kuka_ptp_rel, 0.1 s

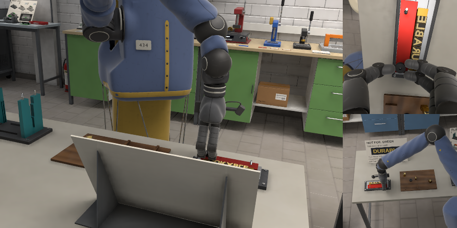R joints 129 2 -144 98 -34 32 -145, 788 28 920, 1 1 -100, 85 -52 0, 20, tips 0 -22 159, 15 20 160, -15 20 160. Torso joints 605. Base. Camera 1599 -323 1358, -90 26 -35, 26 97 4

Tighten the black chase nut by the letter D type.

PTP_REL {A1 -2.61, A2 2.56, A3 4.64, A4 -0.49, A5 -6.27, A6 -1.97, A7 8.10}
GRIP(14.9)
SET_thumb({thumb_x 0.0, thumb_y 2.9, thumb_z -1.4})
SET_index({index_x 0.0, index_y -1.7, index_z -1.4})
SET_middle({middle_x 0.0, middle_y -1.7, middle_z -1.4})
SET_torso({t1 1.0})
